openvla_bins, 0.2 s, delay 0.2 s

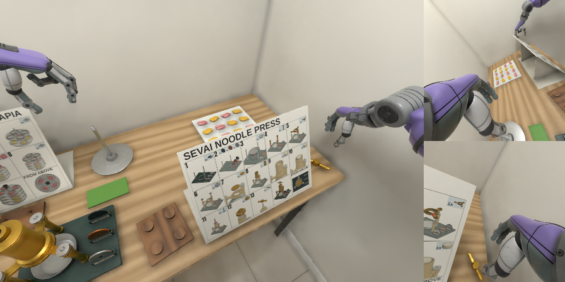R 392 -19 610, -1 67 74, 11 -74 67, 52, tips 15 13 124, 24 80 125, 6 81 125, -10 40 66. L -356 -89 427, 0 67 74, -77 48 -43, 52, tips 15 -13 125, 24 -80 125, 6 -80 125, -10 -40 66. Base. Head 0 48. Camera 622, 0 -67 -74

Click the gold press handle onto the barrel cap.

132 140 146 128 128 128 139 128 128 128 128 128 128 128 128 128 128 128 128 128 128 128 128 128 128 138 128 128 128 128 128 128 128 128 128 128 128 128 128 128 128 128 128
